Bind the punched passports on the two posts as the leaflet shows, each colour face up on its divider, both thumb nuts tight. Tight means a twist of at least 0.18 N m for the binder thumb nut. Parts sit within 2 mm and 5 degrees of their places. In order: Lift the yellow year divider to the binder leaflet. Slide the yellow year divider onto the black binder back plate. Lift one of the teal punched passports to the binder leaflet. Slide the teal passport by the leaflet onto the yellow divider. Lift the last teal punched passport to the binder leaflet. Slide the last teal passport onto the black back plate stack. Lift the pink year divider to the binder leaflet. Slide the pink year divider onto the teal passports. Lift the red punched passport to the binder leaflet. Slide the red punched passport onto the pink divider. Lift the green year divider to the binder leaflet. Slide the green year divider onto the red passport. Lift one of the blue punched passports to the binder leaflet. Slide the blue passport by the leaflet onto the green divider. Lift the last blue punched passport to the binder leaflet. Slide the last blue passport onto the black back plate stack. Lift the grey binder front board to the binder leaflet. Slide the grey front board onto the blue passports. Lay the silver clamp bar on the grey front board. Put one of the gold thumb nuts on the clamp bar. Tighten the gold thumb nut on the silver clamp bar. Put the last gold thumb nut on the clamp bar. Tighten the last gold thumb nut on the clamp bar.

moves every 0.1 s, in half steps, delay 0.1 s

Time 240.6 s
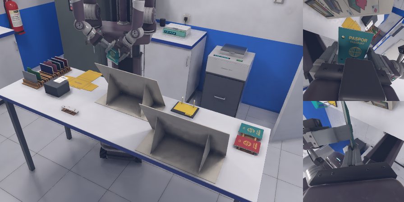C534 R440653630573567509432572515005e398547638 L444662619432572514427434483094e488554629

L501500503
L501500503500500500482
hold
hold
hold
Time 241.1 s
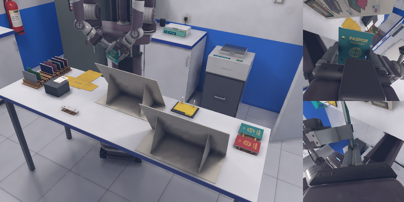C534 R440653630573567509432572515005e398547638 L444662619432572514427434483087e488554629

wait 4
R501500503500500500519
hold
hold
hold
R496494500
R487488499
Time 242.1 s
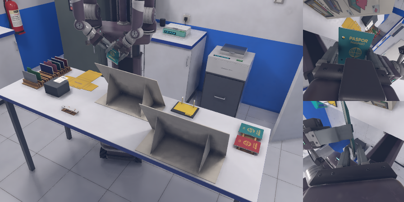C534 R440653630573567509432572515024e398547638 L444662619432572514427434483087e488554629

R471480501498498499500
R452476506497494503500
R433478511493488506500 L506500500500498500500
R416488519489482511500 L519504497499496497500
R405498525487476516500 L540510488500492494500
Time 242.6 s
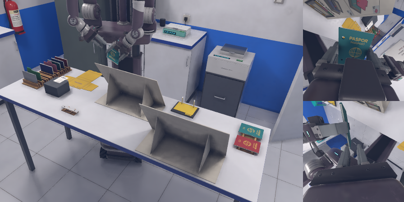C534 R428648631571569510430571508024e393543643 L445662618432572514427434482087e489554629

R397504528484472517500 L564516481502488490500
R394506529483468519500 L584522475504486486500
R394508531483468519500 L595524470504484484500
R394508531485468520500e487496514 L602526469505482483500e554502475
R391506532485470520500e478496526 L602526469503482482500e556504476
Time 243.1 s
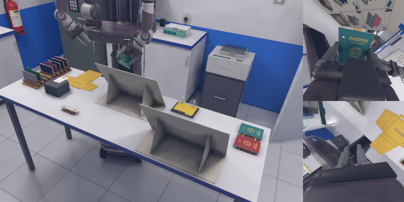C534 R400650638558580514422559479024e384540651 L464667612437578508424441472087e498555625

R391506532484470522500e480498526 L601528471503482482500
R393506533483470519500e479500524 L601528471503482482500
R396510535485470520500e474504520 L604526470503482482500
R399520540485470520500e469508517 L604526470503482482500
R404530548486472518500e462514519 L602528469506482481500
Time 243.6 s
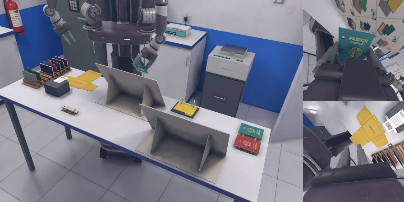C534 R372652646541590513423542451024e377540657 L491674605448585502423454457087e514557620

R410538555489476517500e455520520 L603528467506482481500
R412542559489478515500e451524523 L604526465503480482500
R413544561489478515500e449528528 L601528462503480482500
R415544562489476515500e449530533 L597530456504478480500
R415544562489476517500e450532536 L594532451505478478500
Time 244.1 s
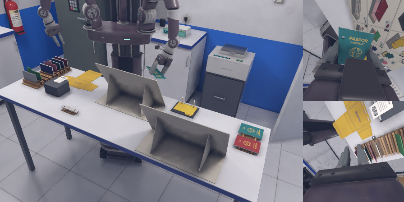C534 R348662660527596508431526432024e364545664 L517682596461592498425467442087e527562617

R416544560489478517500e451534540 L593534444506476476500
R416542560489478515500e452536541 L590534440504476476500
R416544560489478515500e452540543 L590532440503476477500
R414546559489478515500 L592532441503476477500
R422548556490480513500 L592532441505476478500
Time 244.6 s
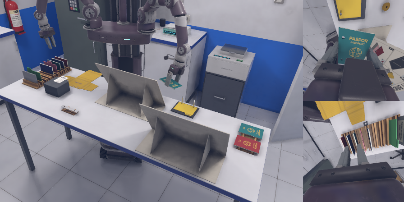C534 R326674675515599501444509418024e351554674 L541691582479598497435484426087e535571611

R432554547490484513500 L592532441504476476500
R453562534494488510500 L583534446503478477500
R473570519497492507500 L570538453501480481500
R487564510 L552540465502486486500
R496546505 L531540478501492492500
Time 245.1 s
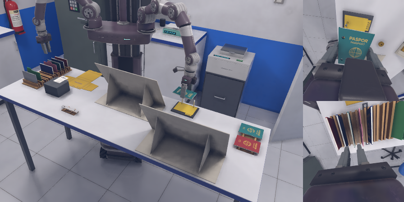C534 R313690684508600496453500412024e340569683 L562700569496600499449498414087e540586604

R499526502 L513534490500496496500
L503524497
L501514498
hold
R500500500
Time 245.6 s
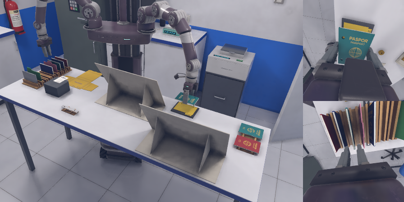C534 R313695684507600496453500412024e337574684 L564707567499600500451499413087e541595602

hold
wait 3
L501502503
L499506502
L499510502
L502510501
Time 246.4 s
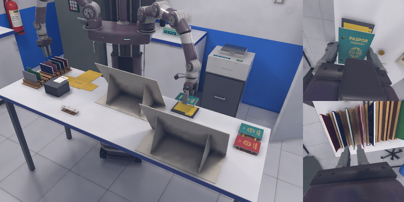C534 R313695684507600496453500412024e337574683 L564708567499600500451499413087e541595602

L502510501
L499510502
L499510502
L502510501
L502510501
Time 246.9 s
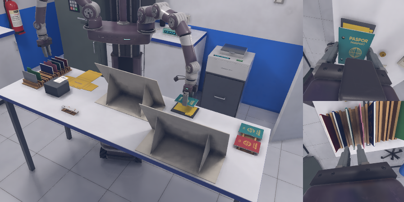C534 R313695684507600496453500412024e337574683 L564711567499600500451499413087e541598602

L499510502
L499508502
hold
hold
hold
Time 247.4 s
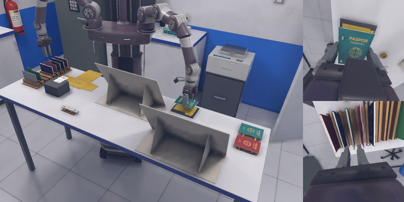C534 R313695684507600496453500412024e337574683 L564714567499600500451499413087e541600601

R501514503 L502508501
R501530503 L502516501
R501546503 L499526502
R501552503 L500532500499500497500
R499544502 L499532502
